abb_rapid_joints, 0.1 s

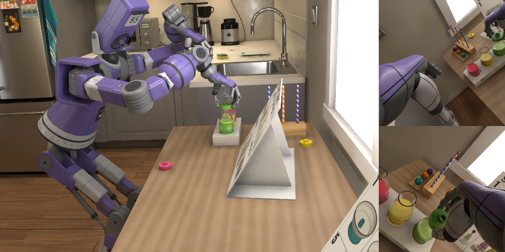R joints 116 30 -65 95 -122 85 -137, 617 -60 152, 1 0 -100, 97 26 1, 37, tips 14 18 124, 23 71 125, 4 69 125, -10 43 56. L joints 127 55 -43 125 84 -115 61, 433 210 296, 0 0 -100, -100 0 0, 96, tips 15 12 123, 21 -106 124, 4 -106 125, -13 -107 122. Torso joints 305. Base. Camera 953 -1632 548, -29 92 -28, 96 28 -6
T_ROB_R: MoveAbsJ [116.2,30.1,-65.0,94.9,-122.0,84.6,-136.8], vmax, fine, tool0;
T_ROB_R: g_MoveTo 37.2;
T_ROB_R: Set_thumb [14.0,17.8,124.2];
T_ROB_R: Set_index [23.0,70.6,125.3];
T_ROB_R: Set_middle [4.3,69.5,124.8];
T_ROB_R: Set_ring [-10.0,42.8,55.6];
T_ROB_L: MoveAbsJ [127.2,55.4,-42.6,125.1,84.3,-115.2,60.5], vmax, fine, tool0;
T_ROB_L: g_MoveTo 96.0;
T_ROB_L: Set_thumb [15.0,12.0,123.1];
T_ROB_L: Set_index [21.1,-105.7,124.2];
T_ROB_L: Set_middle [4.0,-106.2,125.3];
T_ROB_L: Set_ring [-12.5,-106.9,121.5];
Set_torso [305.1];
Set_base [0.0,0.0,0.0];

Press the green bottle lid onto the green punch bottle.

T_ROB_R: MoveAbsJ [116.0,30.3,-65.2,94.9,-122.1,84.4,-136.8], vmax, fine, tool0;
T_ROB_R: g_MoveTo 22.4;
T_ROB_R: Set_thumb [17.7,57.7,110.4];
T_ROB_R: Set_index [21.3,50.9,119.6];
T_ROB_R: Set_middle [4.9,50.1,116.9];
T_ROB_R: Set_ring [-9.9,42.4,55.9];
T_ROB_L: MoveAbsJ [127.2,55.4,-42.7,125.0,84.2,-115.2,60.5], vmax, fine, tool0;
